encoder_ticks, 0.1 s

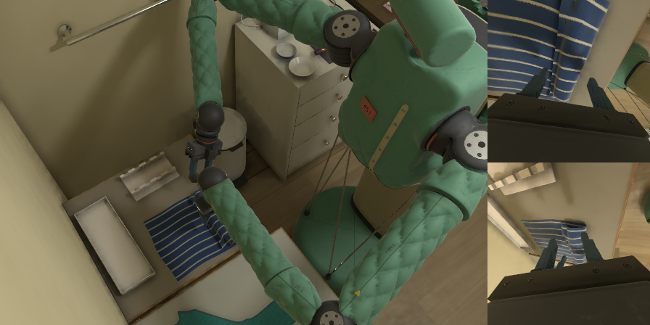R joints 69 73 -89 135 -126 57 -24, 593 -277 885, 41 26 -88, -91 -1 -42, 46. L joints 78 17 -96 107 76 -85 2, 616 -139 850, 0 0 -100, -100 -1 0, 76. Torso joints 679. Base. Camera 908 455 2224, -29 -44 -85, -84 55 0
2838,2884,1033,3589,620,2696,1775,46,2938,2237,960,3269,2914,1084,2074,76,679,0,0,2048

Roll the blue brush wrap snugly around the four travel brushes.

2838,2884,1033,3589,620,2696,1775,46,2931,2235,954,3268,2900,1090,2079,73,679,0,0,2048
